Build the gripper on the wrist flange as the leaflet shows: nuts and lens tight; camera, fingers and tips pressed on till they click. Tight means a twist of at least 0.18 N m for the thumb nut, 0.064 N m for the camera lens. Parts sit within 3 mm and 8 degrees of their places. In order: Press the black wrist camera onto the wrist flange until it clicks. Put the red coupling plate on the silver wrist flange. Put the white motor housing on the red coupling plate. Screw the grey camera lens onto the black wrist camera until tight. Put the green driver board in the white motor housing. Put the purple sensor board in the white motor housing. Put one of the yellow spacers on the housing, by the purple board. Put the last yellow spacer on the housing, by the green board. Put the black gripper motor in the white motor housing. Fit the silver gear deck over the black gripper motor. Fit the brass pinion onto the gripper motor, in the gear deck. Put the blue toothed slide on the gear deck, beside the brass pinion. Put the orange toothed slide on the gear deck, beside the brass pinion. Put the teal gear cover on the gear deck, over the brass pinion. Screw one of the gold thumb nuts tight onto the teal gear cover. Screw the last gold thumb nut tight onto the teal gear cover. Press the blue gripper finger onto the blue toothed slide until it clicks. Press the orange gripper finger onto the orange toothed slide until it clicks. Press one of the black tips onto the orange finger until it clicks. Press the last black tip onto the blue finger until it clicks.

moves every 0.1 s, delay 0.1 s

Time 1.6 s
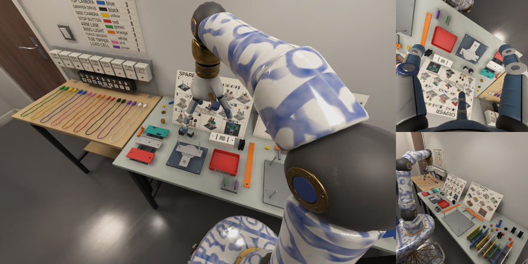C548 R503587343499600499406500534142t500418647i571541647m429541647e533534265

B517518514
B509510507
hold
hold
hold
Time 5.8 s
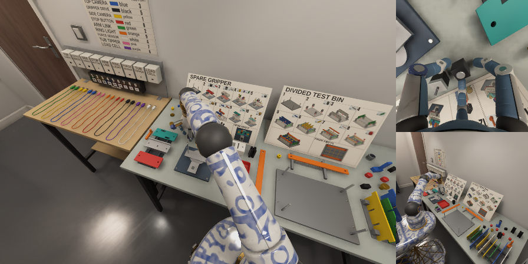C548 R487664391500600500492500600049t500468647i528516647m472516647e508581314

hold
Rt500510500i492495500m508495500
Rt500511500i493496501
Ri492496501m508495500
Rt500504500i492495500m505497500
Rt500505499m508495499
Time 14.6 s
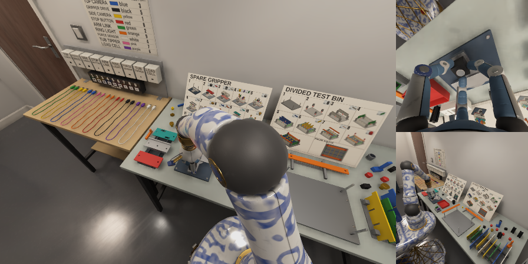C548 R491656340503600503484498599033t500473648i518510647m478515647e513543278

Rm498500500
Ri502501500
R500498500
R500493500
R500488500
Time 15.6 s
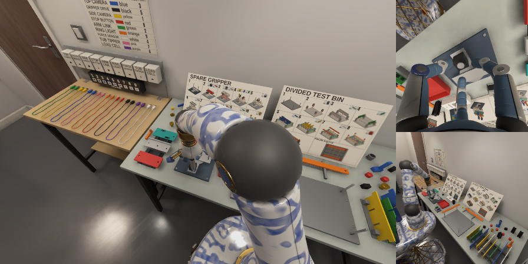C548 R491650340503600503484498599043t500471647i525515647m475515647e515541276

hold
R493496502t500495500i504502500m496502500
R479490506500502500500t500489500i509505500m491505500
R466487510500507500500t500485500i513508500m487507500
R457490513500512501500t500483500i515509500m485508500
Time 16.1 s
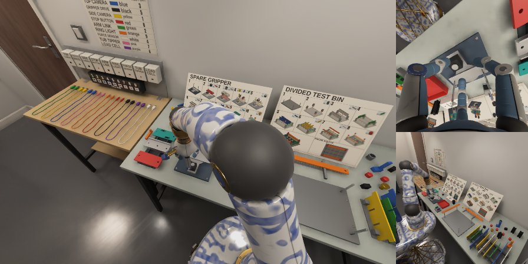C548 R485647342503600502487498599056t500463647i531518647m469518647e513542276

R452494514500514502500t500483500i516509500m484509500
R451498514500515502500t500484500i515508500m485508500e469523512
R450502514500516502500m490506499
R450506514500516502500i505503499
R453511515500516502500
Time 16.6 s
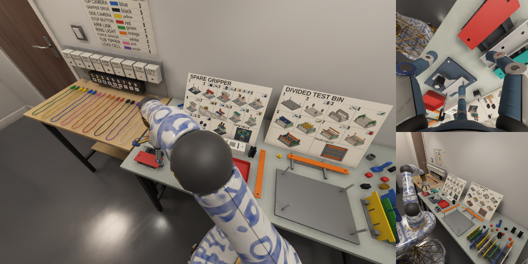C548 R459645350502600501515499599103t500440647i551529647m449529647e499553282

R455518514500515502500
R461524511500511501500
R471527509500506501500
R483522506
R493511503
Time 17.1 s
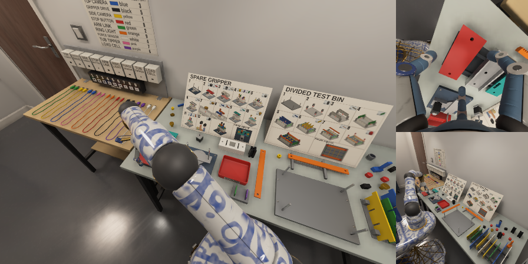C548 R439656355501600499534501594105t500439647i552530646m448530647e486574292

R499502501501500501500
hold
R500500500
hold
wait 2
R500492498500489500500t500504500i497498501m503498501
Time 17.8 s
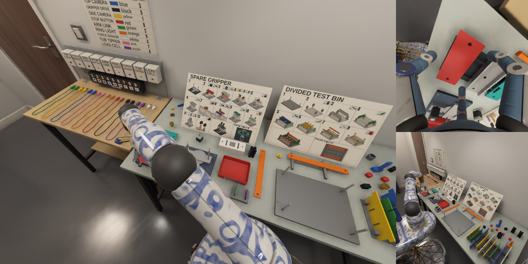C548 R438658356501600500534500594105t500439647i552530646m448530647e485576293

R500486495500478500500i496498501
R500485495500472500500t500503500i498499500m502499500
R500487495500470500500i498499500m502499500
R500487496500468500500t500499500i501501500m499500500
R500488495499468500500m499501500
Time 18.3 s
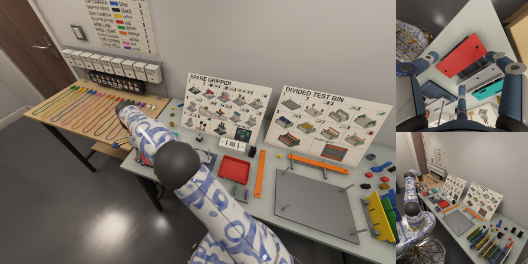C548 R437652354500600500496500600098t500443647i549528647m450529647e487571292

R499495495499469500500
R499504495500470500500
R500513496500475499500
R500517497500483500500
R500512498500492500500
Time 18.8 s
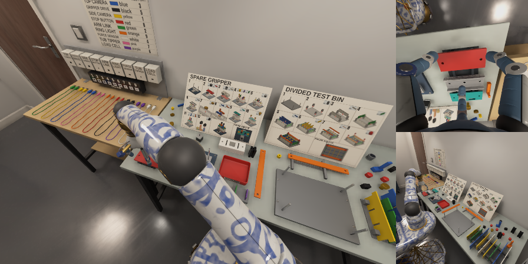C548 R437652352500600500443500582100t500442647i550529647m450529647e489569292

R500504499500498500500
hold
hold
hold
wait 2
R500499498t500498500i502501500m498501500
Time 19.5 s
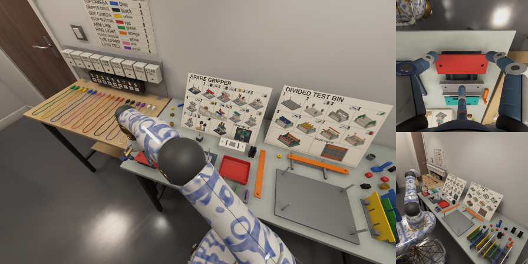C548 R437655351500600500437500578100t500442647i550529647m450529647e489570293

R500500497500499500500
R500505497
R500510499
R500511500
R501510500
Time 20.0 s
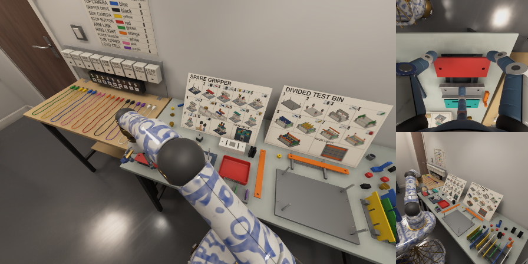C548 R437658350500600500437500577104t500440647i552530647m448530647e489570292

R501506502
R502502505
R503500507
R503500507i501500499
Rm498501499
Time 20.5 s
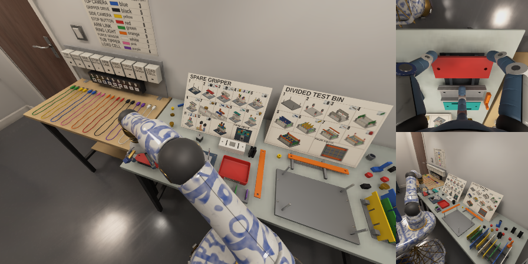C548 R438660352500600500437500577103t500440647i552530647m449530647e489571294

R500500501
R499500497m497501499e496500496
R498500494
R498502495m499501500
R499504498
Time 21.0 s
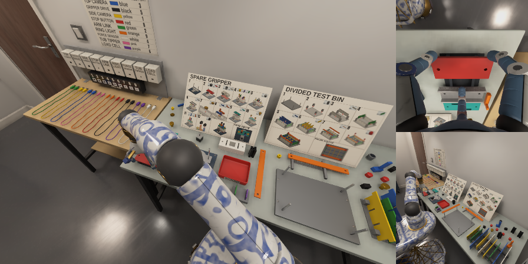C548 R437660351500600500437500577105t500440647i553530646m447530646e488572293

R500505499m501500500
R500505499
R500505500
R500504500
hold
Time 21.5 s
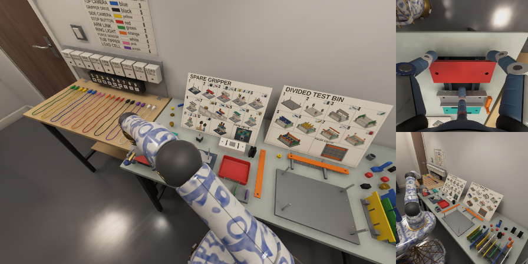C548 R437664351500600500437500577105t500440647i553530646m448531646e488573293

hold
hold
Rt500511499i491495500m514491500
hold
Rt500508500m513492500
Rt500504500m510494500
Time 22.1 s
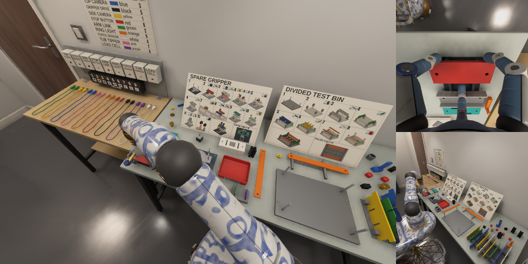C548 R437664351500600500437500577084t500450646i545526646m459523646e488572293

Rm508496500
Rt500505500m511495500
Rt500506500i498500501m511494500
Rt500506500i496500501m512493499
Ri495501501m514491497
Ri493501500
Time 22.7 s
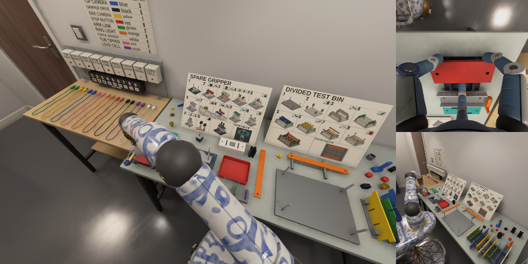C548 R437663351500600500437500577079t500452647i545525647m464522648e488572293

Ri492501499m514490496
hold
R500500500
R502495500
R504488500
R510476500
R516466501
R523460502500501499500
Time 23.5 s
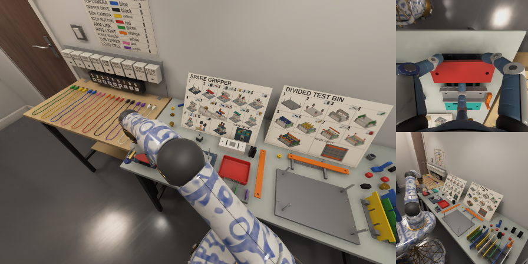C548 R439658351500600500437500577079t500452647i544525647m463521648e490569292

R528459502500501499500
R534461502
R540467502
R545477503500501499500
R549486503
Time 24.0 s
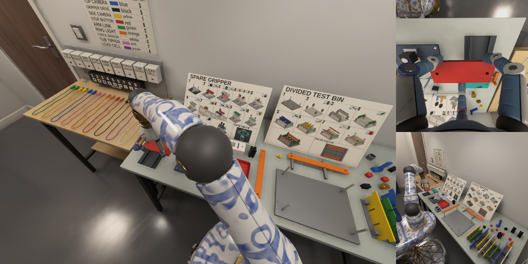C548 R455638352500600501437499578079t500452647i544525647m463521648e502554287

R552493504500501499500
R552498504
R552500503
R551502503
R543506502e513493496
